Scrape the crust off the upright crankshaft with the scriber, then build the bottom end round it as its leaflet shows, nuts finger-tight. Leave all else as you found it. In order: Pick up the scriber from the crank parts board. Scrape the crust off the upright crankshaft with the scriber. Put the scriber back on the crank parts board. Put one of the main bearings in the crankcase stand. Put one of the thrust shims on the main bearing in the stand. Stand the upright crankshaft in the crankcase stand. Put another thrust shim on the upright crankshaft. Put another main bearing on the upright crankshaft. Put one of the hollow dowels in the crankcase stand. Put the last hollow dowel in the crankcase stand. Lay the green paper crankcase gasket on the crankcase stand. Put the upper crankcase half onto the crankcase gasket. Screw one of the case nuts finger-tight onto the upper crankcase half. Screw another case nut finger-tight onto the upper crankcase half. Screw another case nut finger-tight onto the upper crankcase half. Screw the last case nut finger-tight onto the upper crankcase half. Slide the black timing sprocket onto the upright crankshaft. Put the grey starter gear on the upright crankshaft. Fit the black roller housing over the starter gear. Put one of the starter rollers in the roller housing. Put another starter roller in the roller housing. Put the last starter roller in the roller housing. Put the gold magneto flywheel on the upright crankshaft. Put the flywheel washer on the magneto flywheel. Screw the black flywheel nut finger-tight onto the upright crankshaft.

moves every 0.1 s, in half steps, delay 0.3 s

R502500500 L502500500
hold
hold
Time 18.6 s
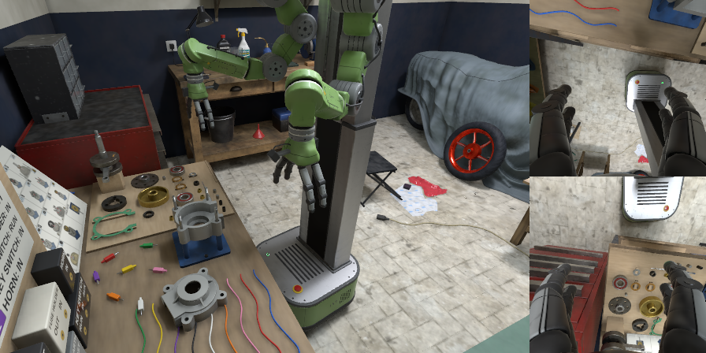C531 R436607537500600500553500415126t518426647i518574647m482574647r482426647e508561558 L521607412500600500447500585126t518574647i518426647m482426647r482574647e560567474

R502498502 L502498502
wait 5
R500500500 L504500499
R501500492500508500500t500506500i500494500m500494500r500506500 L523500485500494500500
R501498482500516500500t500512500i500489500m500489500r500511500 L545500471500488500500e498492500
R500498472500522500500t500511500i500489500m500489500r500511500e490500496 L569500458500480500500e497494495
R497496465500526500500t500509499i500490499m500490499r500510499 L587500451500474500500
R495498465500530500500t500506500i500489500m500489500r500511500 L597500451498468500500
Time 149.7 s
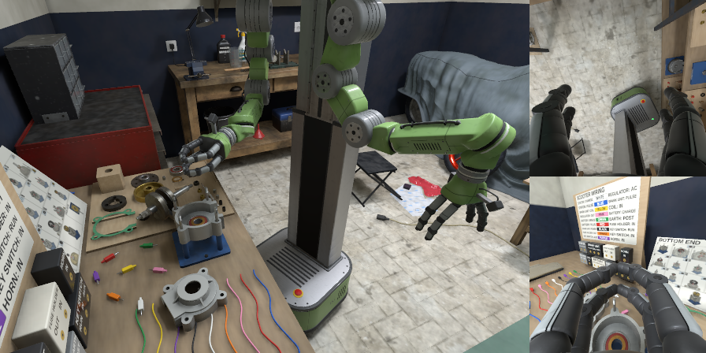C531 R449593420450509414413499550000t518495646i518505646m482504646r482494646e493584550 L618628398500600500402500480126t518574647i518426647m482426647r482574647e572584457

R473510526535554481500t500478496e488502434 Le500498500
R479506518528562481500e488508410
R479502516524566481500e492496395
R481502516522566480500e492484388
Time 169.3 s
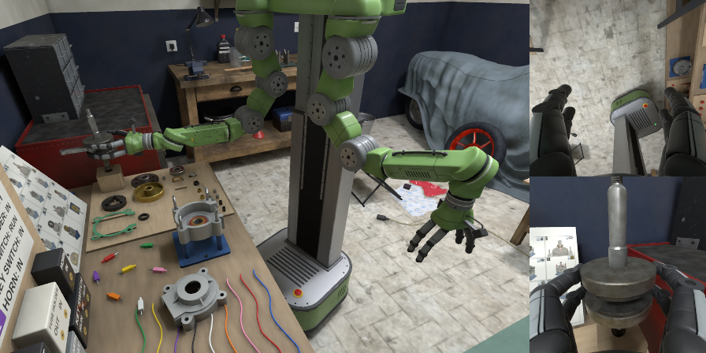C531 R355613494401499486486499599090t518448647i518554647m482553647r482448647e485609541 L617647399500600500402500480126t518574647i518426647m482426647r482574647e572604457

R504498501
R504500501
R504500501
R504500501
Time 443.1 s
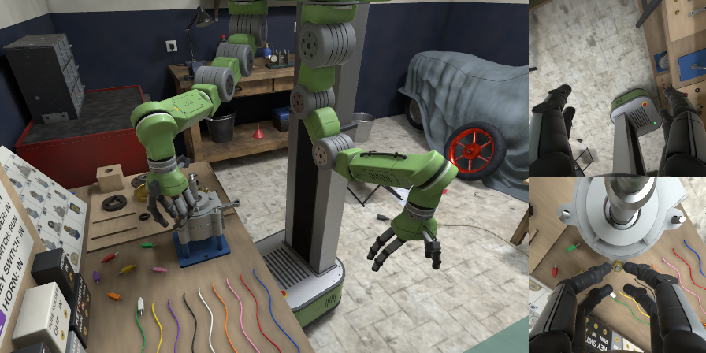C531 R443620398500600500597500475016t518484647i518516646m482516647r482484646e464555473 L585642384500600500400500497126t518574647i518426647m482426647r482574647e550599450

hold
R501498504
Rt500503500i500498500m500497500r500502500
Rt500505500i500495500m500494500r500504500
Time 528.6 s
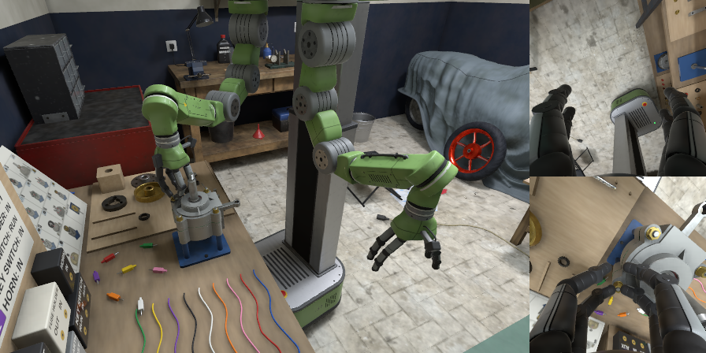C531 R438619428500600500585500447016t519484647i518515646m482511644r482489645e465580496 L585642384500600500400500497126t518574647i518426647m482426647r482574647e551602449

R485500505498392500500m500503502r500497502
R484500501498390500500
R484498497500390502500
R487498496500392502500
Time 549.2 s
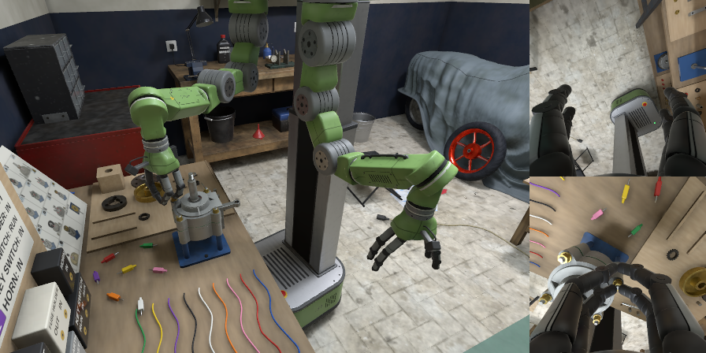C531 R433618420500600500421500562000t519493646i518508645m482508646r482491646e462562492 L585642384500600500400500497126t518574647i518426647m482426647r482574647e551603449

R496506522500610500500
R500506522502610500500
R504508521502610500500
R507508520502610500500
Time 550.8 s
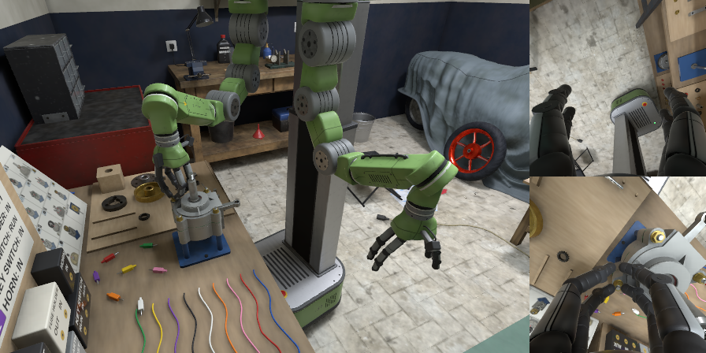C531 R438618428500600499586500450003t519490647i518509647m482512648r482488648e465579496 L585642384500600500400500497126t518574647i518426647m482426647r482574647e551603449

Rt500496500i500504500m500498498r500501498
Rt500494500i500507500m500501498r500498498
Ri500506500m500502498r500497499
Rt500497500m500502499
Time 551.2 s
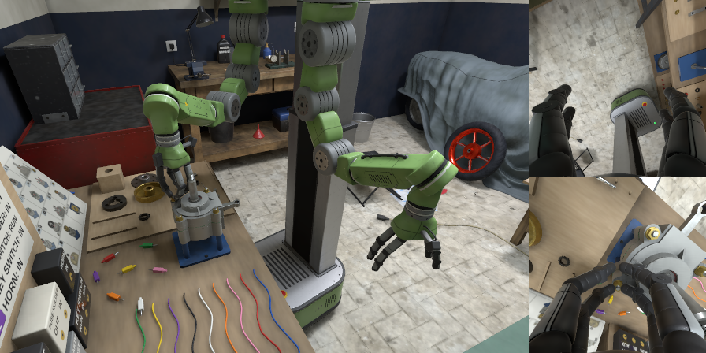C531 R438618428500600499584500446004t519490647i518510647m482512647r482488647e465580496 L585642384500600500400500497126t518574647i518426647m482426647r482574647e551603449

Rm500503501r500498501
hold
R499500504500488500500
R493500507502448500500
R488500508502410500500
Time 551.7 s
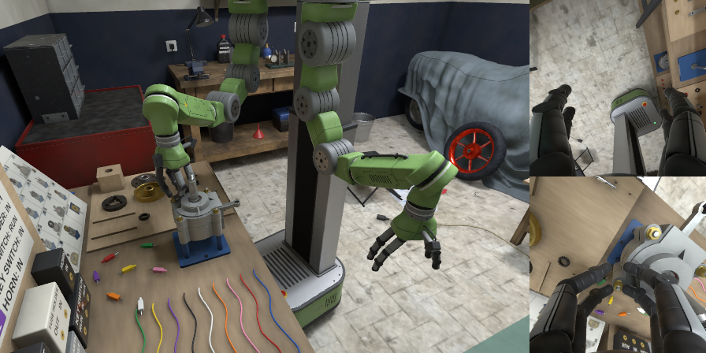C531 R438619428500600499584500446016t519484647i518516647m482514645r482485646e465580497 L585642384500600500400500497126t518574647i518426647m482426647r482574647e551603449

R486502508500394500500
R485502505500392500500
R484500501500390500500
R485498495498390502500
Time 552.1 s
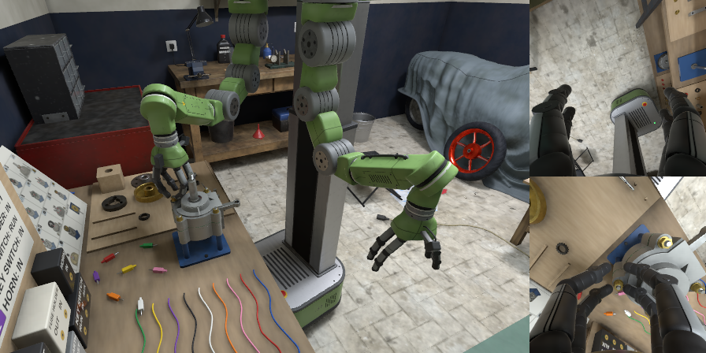C531 R436618428500600500599500487016t519484647i518516647m482515646r482484647e464578497 L585642384500600500400500497126t518574647i518426647m482426647r482574647e551603449

R487498494498392502500
R490496490500392502500
R492496488500392500500
R494498487498392500500
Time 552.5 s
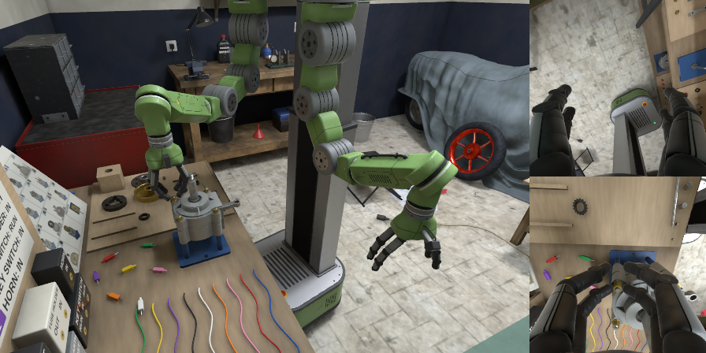C531 R433619428501600500585500553017t519484647i518516647m482515646r482484647e463575497 L585642384500600500400500497126t518574647i518426647m482426647r482574647e551603449

R496498487498390500500
R501496486498390502500
R504498487498390502500
R506498487498392500500
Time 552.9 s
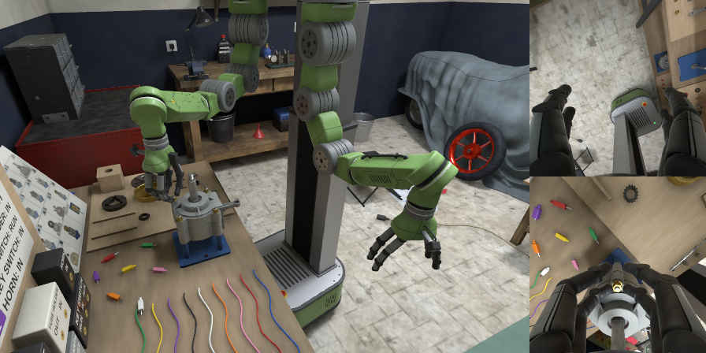C531 R431619425501600500523499597017t519484647i518516647m482515646r482484647e462570494 L585642384500600500400500497126t518574647i518426647m482426647r482574647e551603449

R510498490500392500500
R511498494500404500500
R509498498498444500500
R504500503498480500500r500499500
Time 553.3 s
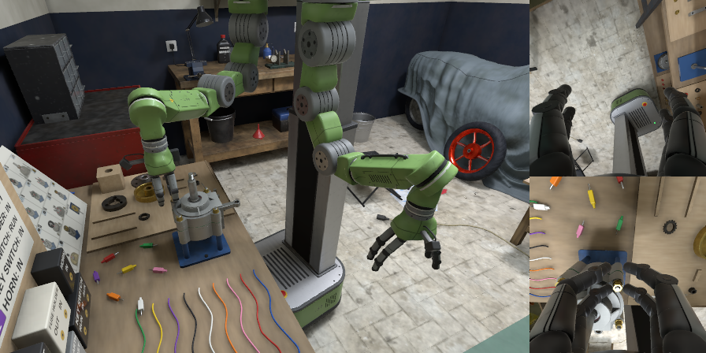C531 R432619422500600500447500585017t519484647i518516647m482515646r482484647e462565492 L585642384500600500400500497126t518574647i518426647m482426647r482574647e551603449

hold
R501500504
hold
Rt500504500i500496500m500497500r500503500
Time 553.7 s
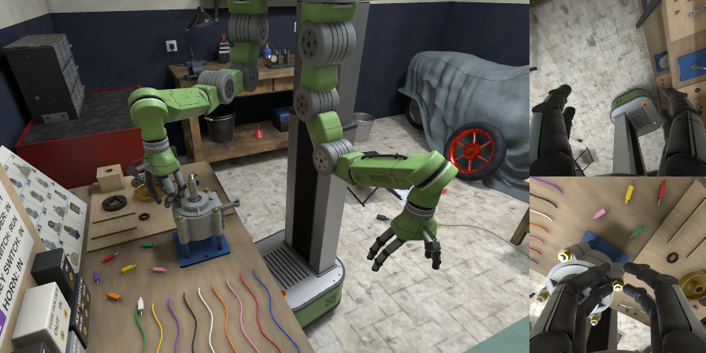C531 R433618420500600500415500553017t519484647i518516647m482515646r482485647e463563492 L585642384500600500400500497126t518574647i518426647m482426647r482574647e551603449

Rt500505500i500494500m500496500r500504500
Rt500505500m500496500r500504500
Rt500501500i500498500m500499500r500501500
Rt500507497i500490496m500491496r500510496
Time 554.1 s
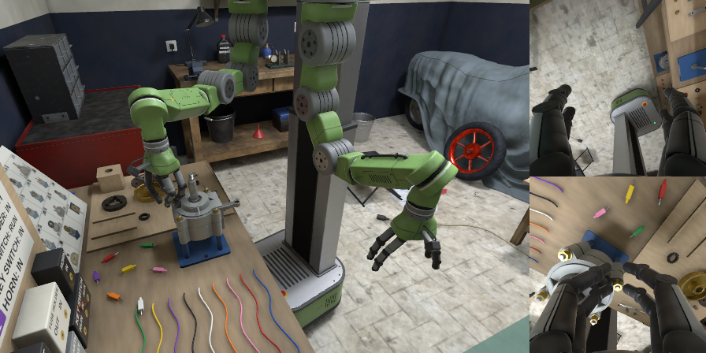C531 R433618420501600500415501553013t519486647i518514647m482514646r482485646e462563492 L585642384500600500400500497126t518574647i518426647m482426647r482574647e551603449

Rt500512494i500482491m500483492r500518492
R502498502500502500500t500513494i500481490m500480491r500520491
R499500504500504500500t500506498i500491496m500487495r500513495
R499502506500518500500m500489496r500511496
R494504509500556500500t500507497i500490496m500488495r500512495
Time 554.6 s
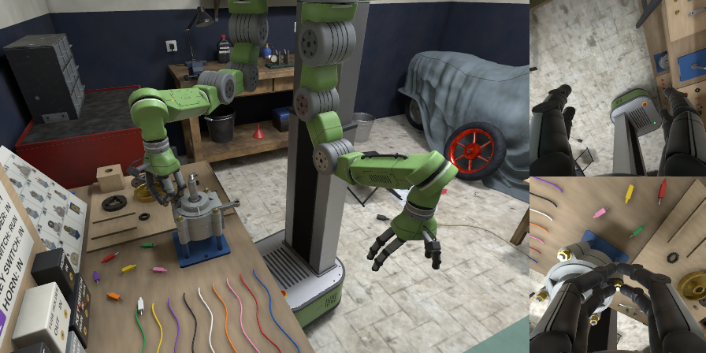C531 R433618420500600500415500553000t519493645i518505644m482510645r482490645e463563492 L585642384500600500400500497126t518574647i518426647m482426647r482574647e551603449

R491504515500590500500t500497501i500505502m500502501r500499501
R491504517500606500500m500501502
R492504519500610500500m500502502
R496504522502612500500t500499501r500498502
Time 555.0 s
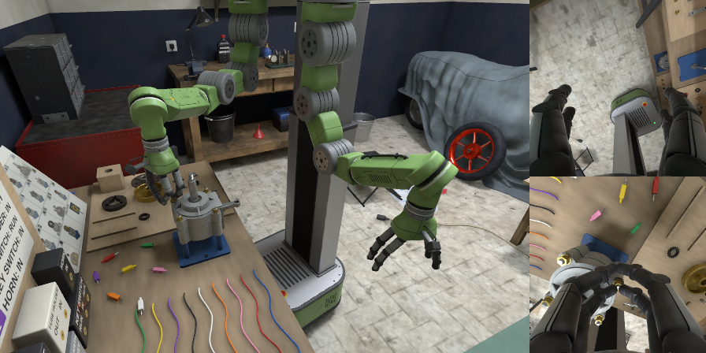C531 R433618421500600500426500567000t519494645i518505645m482509645r482492645e462563492 L585642384500600500400500497126t518574647i518426647m482426647r482574647e551603449

R500506522502610500500
R504506521502608500500
R507506520502610500500m500501501
R509506518502610500500
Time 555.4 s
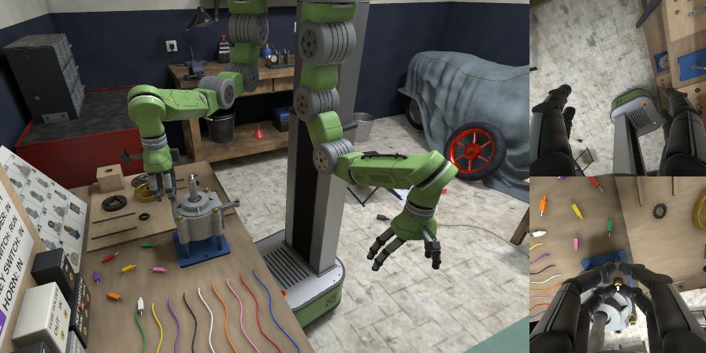C531 R431618424500600499494501600003t519490646i518510646m482509646r482490646e462568494 L585642384500600500400500497126t518574647i518426647m482426647r482574647e551603449

R511506516502610500500
R514506515502610500500
R514506513502610500500m500499500
R517506509502610498500
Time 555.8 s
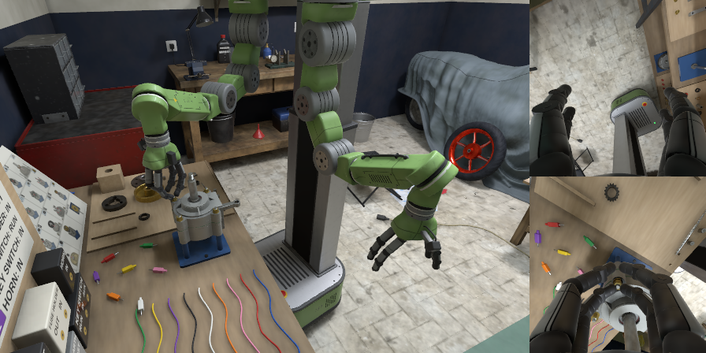C531 R432618427500600499565500576004t519490647i518510646m482511647r482490647e463573496 L585642384500600500400500497126t518574647i518426647m482426647r482574647e551603449

R517506505502610498500
R518506503502610498500
R514506501502596500500m500498500r500501500
R508504499502558500500
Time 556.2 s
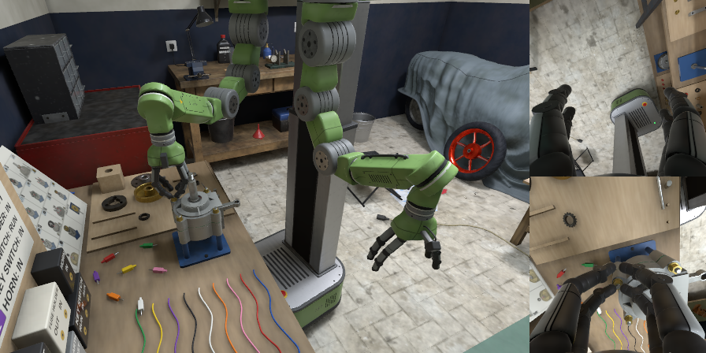C531 R435618428500600499600500508004t519490647i518510646m482511647r482490647e464578497 L585642384500600500400500497126t518574647i518426647m482426647r482574647e551603449

Rm500497499r500503499
R501504504500504498500
hold
Rm500496498r500504498
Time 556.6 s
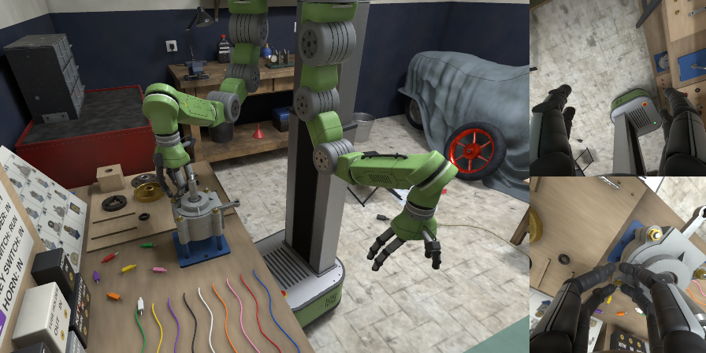C531 R438618428499600500585500448004t519490647i518510646m482511648r482488648e465580496 L585642384500600500400500497126t518574647i518426647m482426647r482574647e551603449

Rt500496500i500504500m500500498r500501498
Rt500494500i500506500m500504499r500497498
R499502504m500504499r500497499
Rt500497500m500504500r500497499
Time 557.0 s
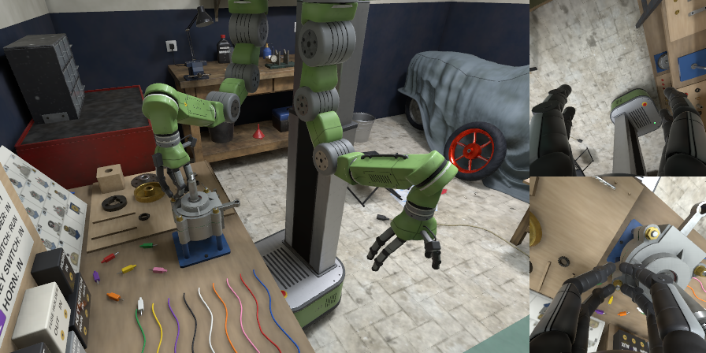C531 R438618428500600499584500446004t519490647i518510646m482511647r482488647e465580496 L585642384500600500400500497126t518574647i518426647m482426647r482574647e551603449

R497500504500488500500r500498501
R493500507500448500500
R488500508500412500500m500501501
R486500508500394500500
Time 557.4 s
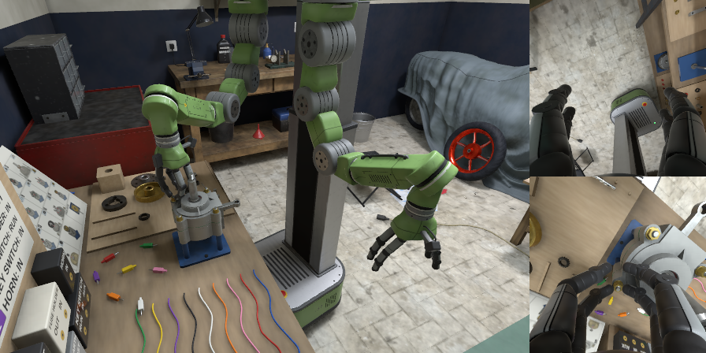C531 R438618428500600500584500446015t519484647i518515646m482515646r482485646e465580496 L585642384500600500400500497126t518574647i518426647m482426647r482574647e551603449

R485500505500390502500
R484500501500390502500
R484498497498390500500
R487498494498390500500
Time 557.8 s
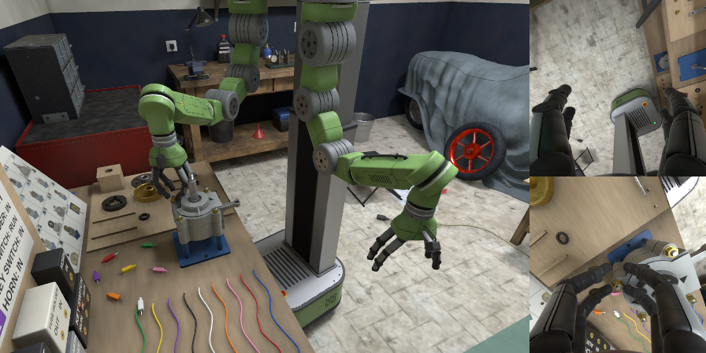C531 R436618428501600500600499496016t519484647i518516646m482516646r482484647e464578497 L585642384500600500400500497126t518574647i518426647m482426647r482574647e551603449

R490498490500392502500
R492498488500392502500
R494498487498392500500
R497496485498390500500
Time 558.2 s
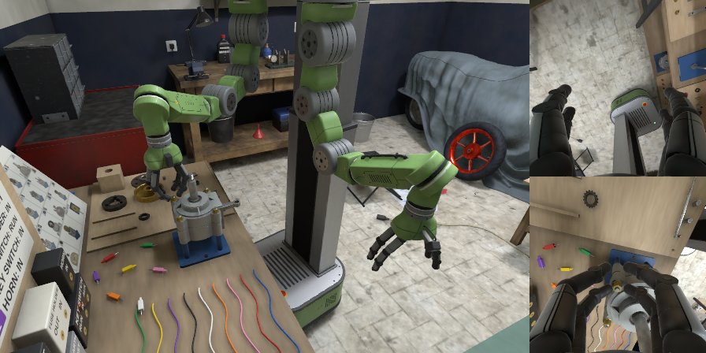C531 R432619428501600500573500568016t519484647i518516646m482516647r482484647e463574496 L585642384500600500400500497126t518574647i518426647m482426647r482574647e551603449

R501498486498390500500
R504498487498392500500
R508498489498392500500
R510498490498392502500
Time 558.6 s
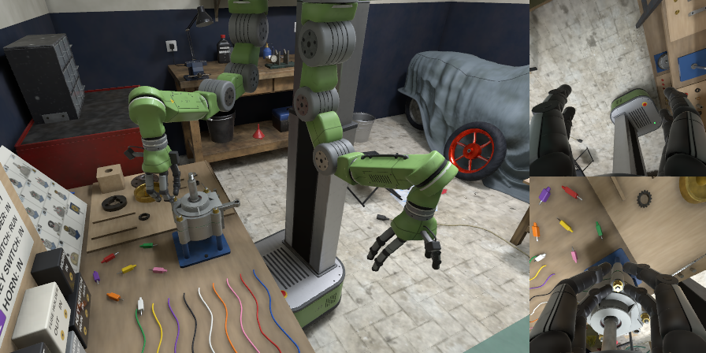C531 R431619424500600500503500600016t519484647i518516646m482516647r482484647e462569494 L585642384500600500400500497126t518574647i518426647m482426647r482574647e551603449

R512498492500404502500
R509498498500444500500
R506500503500480500500
hold
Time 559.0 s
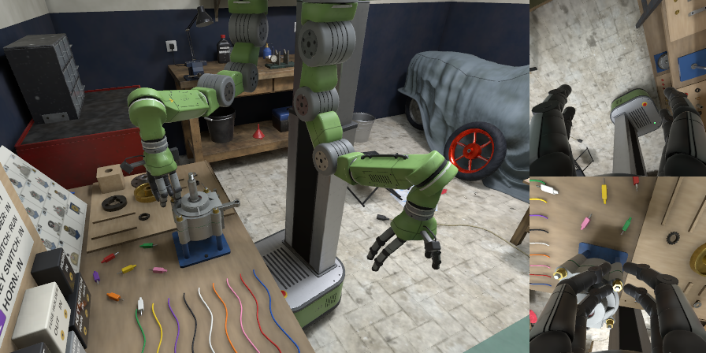C531 R432619421500600500432500573016t519484647i518516646m482516647r482484646e462565492 L585642384500600500400500497126t518574647i518426647m482426647r482574647e551603449

hold
Rt500504500i500497500m500496500r500504500
Rt500505500i500496500m500495500
Rt500505500i500496500m500495500r500505500
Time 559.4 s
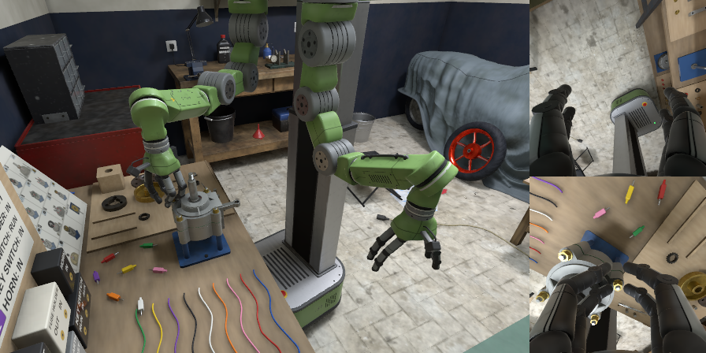C531 R433618420500600500415500553016t519484647i518516646m482516647r482485646e463563491 L585642384500600500400500497126t518574647i518426647m482426647r482574647e551603449

Rt500502499i500499499m500498499r500502499
Rt500507497i500490496m500489496r500510496
Rt500512495i500483493m500482492r500518492
R500498502r500516493
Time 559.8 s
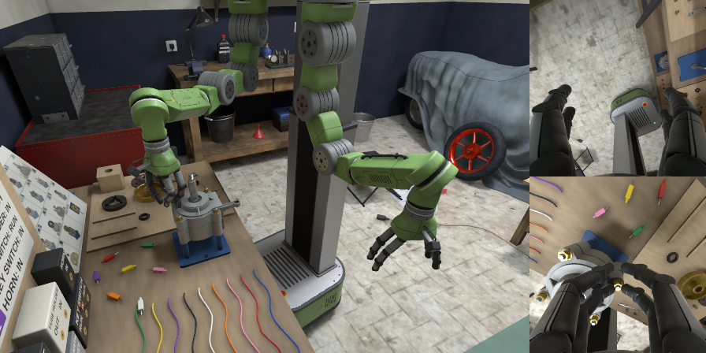C531 R433618420500600500415500553007t519489647i518512646m482512647r482488647e463563492 L585642384500600500400500497126t518574647i518426647m482426647r482574647e551603449

Rt500503499i500495499m500492497r500509497
R500500502498502500500t500504498i500494497m500490496r500510495
R500500502498504500500t500496501i500504502m500502501r500499501
R497502504500518500500t500497502m500502502
R492502509500556500500
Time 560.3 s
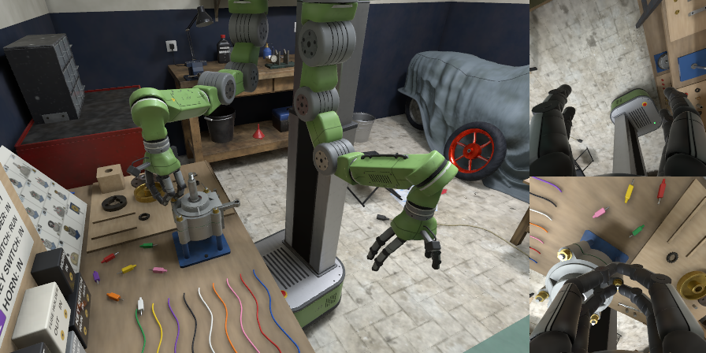C531 R433618420500600500415500553000t519494645i518506644m482508645r482491646e463563491 L585642384500600500400500497126t518574647i518426647m482426647r482574647e551603449

R490502512500590500500r500499501
R491504517500606500500
R494504519500610500500r500500501
R498504520500610500500m500500501
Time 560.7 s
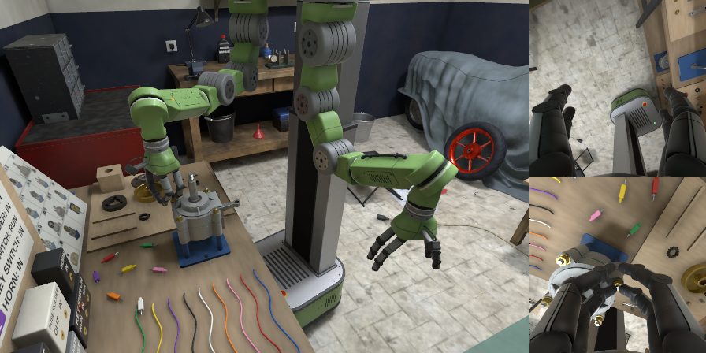C531 R432618421500600500426500567003t519491647i518509646m482509646r482490646e462564492 L585642384500600500400500497126t518574647i518426647m482426647r482574647e551603449

R500504520500610500500
R502504521502610500500
R504504521502610500500m500498500
R507504518502610500500m500497499r500501500
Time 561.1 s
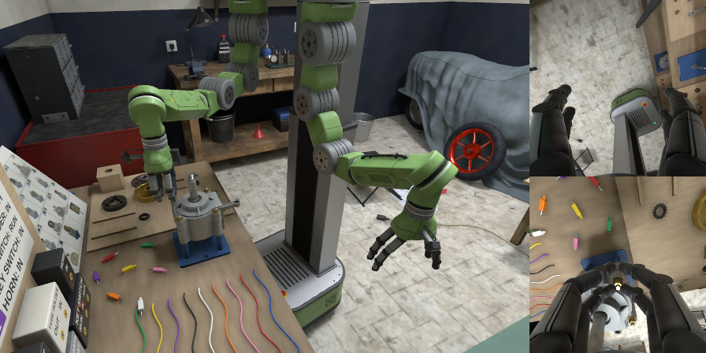C531 R431618424500600499493501600003t519491647i518509646m482511647r482489647e462569494 L585642384500600500400500497126t518574647i518426647m482426647r482574647e551603449

R511506516500610500500r500502500
R514506515500610500500
R516504511502610498500m500496499
R517504507502610498500m500496498
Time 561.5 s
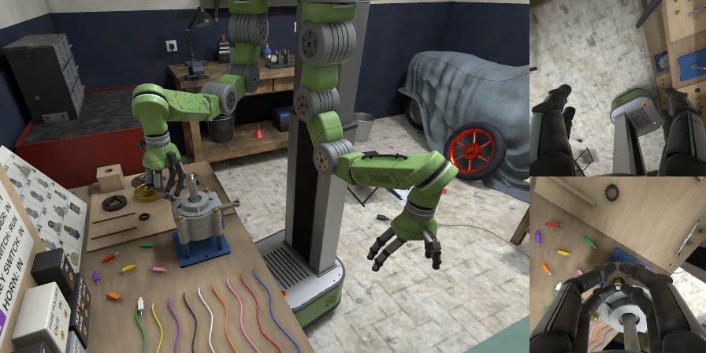C531 R432618427500600499565501576003t519491647i518509646m482512648r482489647e463574496 L585642384500600500400500497126t518574647i518426647m482426647r482574647e551603449

R518504503502610498500m500495498r500504499
R518504501502610500500
R514502499502596500500m500495498e505506493
R508502499500558498500e503500494
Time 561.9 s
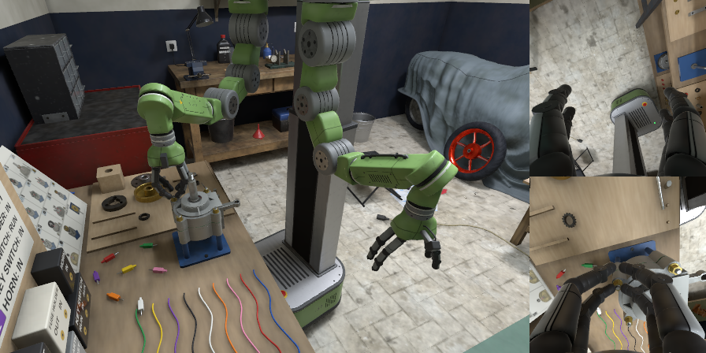C531 R435618428500600499600500508003t519491647i518509646m482511648r482488648e464578497 L585642384500600500400500497126t518574647i518426647m482426647r482574647e551603449

Rm500494498r500505498e500498498
Rm500494498
Rr500506498
Rt500496500i500504501m500497498r500502498
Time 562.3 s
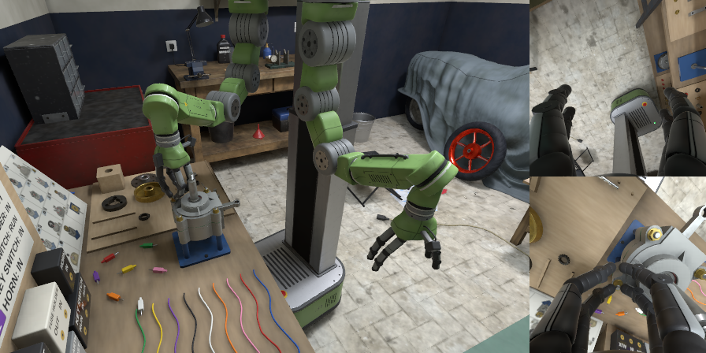C531 R438618428500600500585500447003t519491647i518509646m482511647r482488648e465580496 L585642384500600500400500497126t518574647i518426647m482426647r482574647e551603449

Rt500493500i500507501m500501498r500498498
Ri500506500m500502497r500497498
Rm500502498r500497499
Rm500502500r500497500
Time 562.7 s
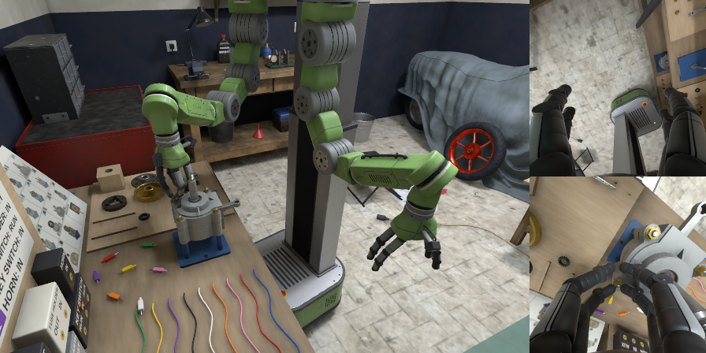C531 R438618428500600499584500446007t519488647i518511647m482511647r482488647e465580496 L585642384500600500400500497126t518574647i518426647m482426647r482574647e551603449

Rm500503502r500498501
R499498504500490500500
R495500507500454500500
R490502508500420500500
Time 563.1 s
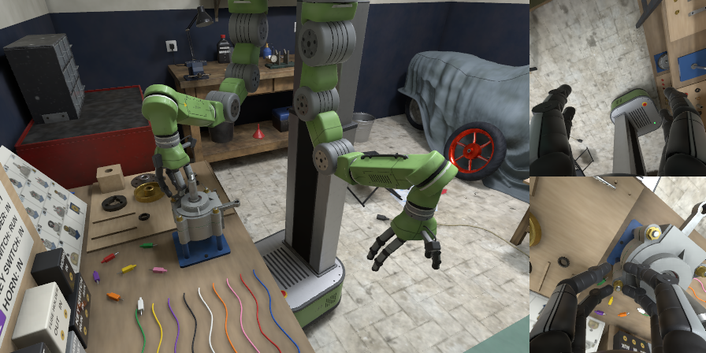C531 R438619428500600500584499446016t519484647i518516646m482514645r482485645e465580496 L585642384500600500400500497126t518574647i518426647m482426647r482574647e551603449

R488504508500406500500
R487504506500404502500
R485504503500402502500
R486500499500402502500
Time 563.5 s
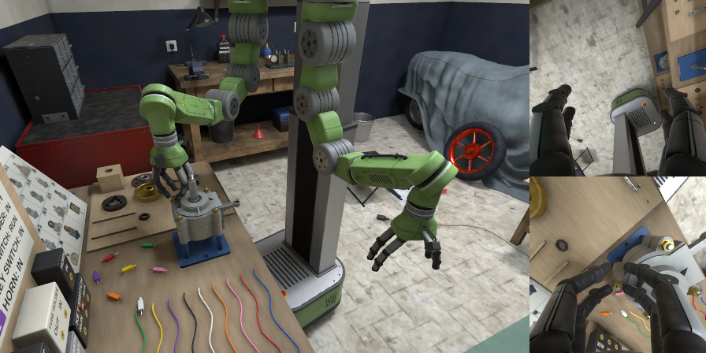C531 R436618428501600500598499482017t519484647i518516646m482515646r482484646e465579497 L585642384500600500400500497126t518574647i518426647m482426647r482574647e551603449

R487500496500404500500
R489500494500404500500
R490498490498402500500
R494498491498402500500
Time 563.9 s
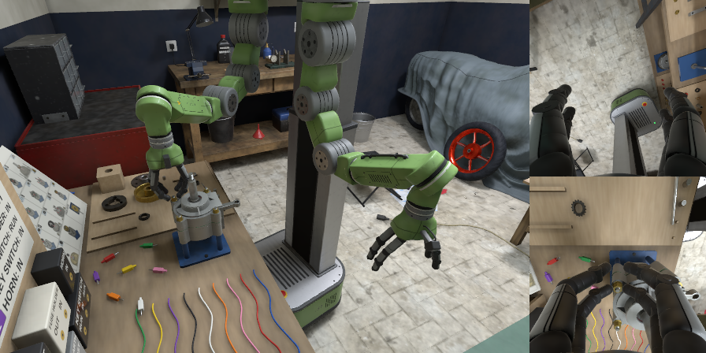C531 R433619428500600500587500549017t519484647i518516646m482515646r482484646e464576497 L585642384500600500400500497126t518574647i518426647m482426647r482574647e551603449

R496498489498404502500
R498498489498416502500
R499500496498450500500
hold
